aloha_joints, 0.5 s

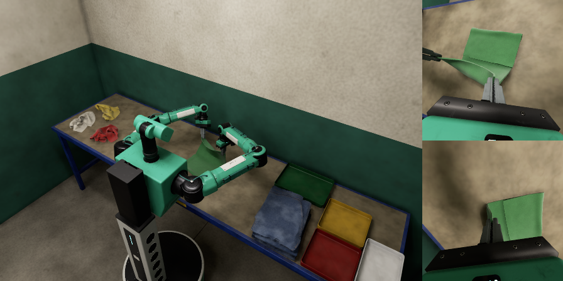R joints 97 27 -102 92 98 -82 -15, 608 -94 139, -5 1 -100, -98 19 5, 3. L joints 79 22 -71 62 105 -106 38, 662 115 156, -44 -30 -85, 1 94 -34, 3. Torso joints 603. Base. Camera -679 -877 1470, 64 44 -63, 57 -82 0
[1.371, 0.386, -1.242, 1.079, 1.836, -1.851, 0.662, 0.02, 1.695, 0.477, -1.775, 1.612, 1.717, -1.428, -0.267, 0.02, 0.603, 0.000, 0.000, 0.000]

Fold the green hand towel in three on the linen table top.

[1.376, 0.380, -1.256, 1.062, 1.840, -1.844, 0.653, 0.00, 1.688, 0.471, -1.774, 1.594, 1.724, -1.432, -0.280, 0.01, 0.605, 0.000, 0.000, 0.000]
